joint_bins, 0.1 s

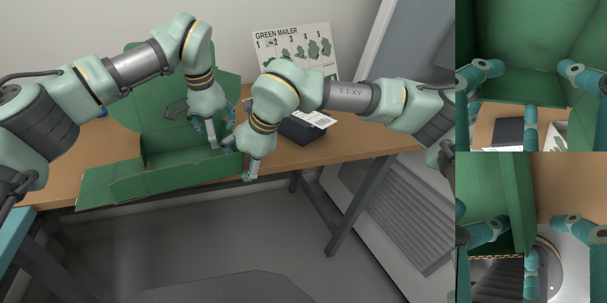R joints 99 38 -86 114 -125 99 -14, 506 -120 36, 30 16 -94, -45 -85 -29, 49, tips 0 -33 146, 28 16 146, -28 16 146. L joints 100 4 -80 66 -123 110 82, 580 -61 84, 14 -18 -97, 59 80 -7, 67, tips 0 41 147, 35 -20 147, -36 -21 146. Torso joints 174. Base. Camera 107 -15 402, 77 -13 -62, -17 -99 0

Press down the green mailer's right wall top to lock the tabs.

128 128 128 128 128 128 128 92 128 128 128 128 128 128 128 128 128 129 128 128 127 128 129 128 93 128 128 128 128 128 128 128 129 128 128 128 128 128
